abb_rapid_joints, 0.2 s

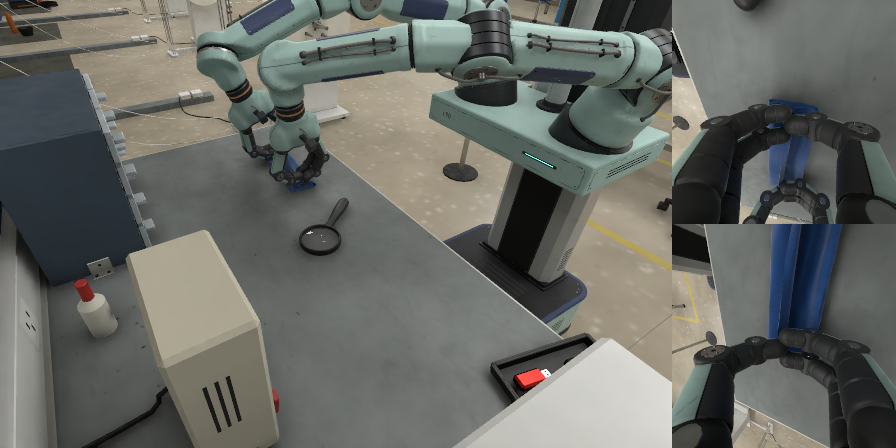R joints -3 69 -26 44 -33 111 -41, 674 -295 22, -40 2 -91, 91 -3 -40, 0, tips 0 -8 158, 15 4 159, -15 6 159. L joints -18 83 29 36 -67 99 -167, 676 -139 22, -17 -11 -98, 98 7 -18, 0, tips 0 12 157, 15 -1 159, -15 -2 160. Torso joints 468. Camera 1046 613 532, -41 -67 -61, -85 52 1
T_ROB_R: MoveAbsJ [-3.4,69.3,-26.0,43.7,-33.3,110.5,-41.2], vmax, fine, tool0;
T_ROB_R: g_MoveTo 0.0;
T_ROB_R: Set_thumb [0.0,-7.6,158.4];
T_ROB_R: Set_index [15.2,3.5,159.2];
T_ROB_R: Set_middle [-15.2,5.7,158.9];
T_ROB_L: MoveAbsJ [-17.5,82.7,29.1,35.7,-66.9,98.6,-167.1], vmax, fine, tool0;
T_ROB_L: g_MoveTo 0.0;
T_ROB_L: Set_thumb [0.0,11.7,157.3];
T_ROB_L: Set_index [15.2,-1.1,159.1];
T_ROB_L: Set_middle [-15.2,-2.3,159.5];
Set_torso [467.9];

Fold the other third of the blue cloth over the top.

T_ROB_R: MoveAbsJ [-2.9,70.3,-26.0,41.7,-33.8,111.9,-42.0], vmax, fine, tool0;
T_ROB_R: g_MoveTo 0.5;
T_ROB_R: Set_thumb [0.0,9.1,146.1];
T_ROB_R: Set_index [15.2,-9.6,150.7];
T_ROB_R: Set_middle [-15.2,-6.6,151.2];
T_ROB_L: MoveAbsJ [-17.4,82.9,29.2,35.6,-66.8,97.8,-166.9], vmax, fine, tool0;
T_ROB_L: Set_thumb [0.0,-3.6,147.2];
T_ROB_L: Set_index [15.2,11.4,150.7];
T_ROB_L: Set_middle [-15.2,11.6,150.6];
